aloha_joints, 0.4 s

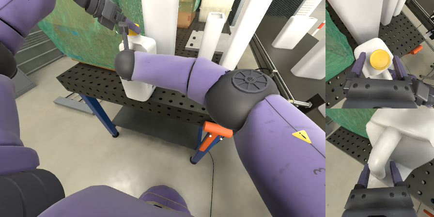R joints 104 -24 -100 57 -131 46 -112, 449 264 156, 69 52 -51, 60 -80 0, 46. L joints 119 57 -92 65 -61 65 -30, 511 259 269, 61 -49 -62, -62 -78 0, 65. Torso joints 313. Camera 127 27 379, 60 19 -77, 31 -95 0
[2.079, 0.993, -1.603, 1.137, -1.059, 1.138, -0.532, 0.95, 1.821, -0.415, -1.739, 0.992, -2.285, 0.808, -1.951, 0.68, 0.313]

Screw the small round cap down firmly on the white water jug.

[2.131, 1.028, -1.583, 1.138, -1.057, 1.212, -0.540, 0.95, 1.876, -0.312, -1.718, 1.217, -2.315, 0.890, -1.858, 0.68, 0.313]
